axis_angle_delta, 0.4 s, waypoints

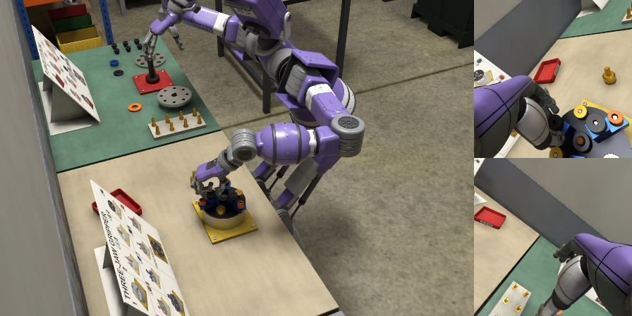R 422 -156 331, 0 0 -100, 100 0 0, 96, tips 15 -12 123, 21 106 124, 4 106 125, -13 107 122. L 482 356 124, -1 1 -100, -84 55 1, 31, tips 15 -24 124, 23 -70 125, 6 -70 125, -10 -40 66. Base. Camera 888 1447 1211, -32 -70 -64, -90 43 -2

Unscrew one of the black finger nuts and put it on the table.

right position: 0.0 0.0 0.0
left position: 0.1 0.0 0.0; rotation: -0.01 0.00 -1.00 49.9; gripper: 3.1; thumb: 0.0 0.0 0.0; index: 0.0 0.0 0.0; middle: 0.0 0.0 0.0
base: 0.0 0.0 0.0
